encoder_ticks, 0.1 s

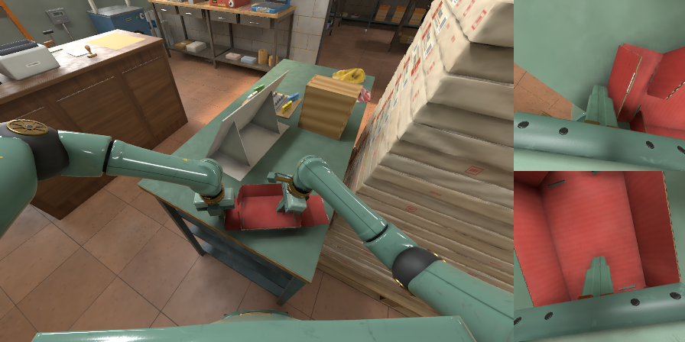R joints 31 19 -39 93 80 -109 -15, 438 -91 16, 1 32 -95, 100 0 1, 0. L joints 89 22 -123 95 97 -62 95, 424 107 13, 0 -5 -100, 2 -100 5, 0. Torso joints 378. Base. Head -2 50. Camera 127 -2 591, 64 -2 -77, -3 -100 0
2400,2263,1609,3112,2957,806,1880,0,3055,2303,648,3124,3149,1346,3125,0,378,0,0,2048,2027,2618

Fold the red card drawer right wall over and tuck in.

2394,2257,1607,3091,2944,820,1863,0,3050,2339,671,3141,3148,1380,3084,0,377,0,0,2048,2028,2618
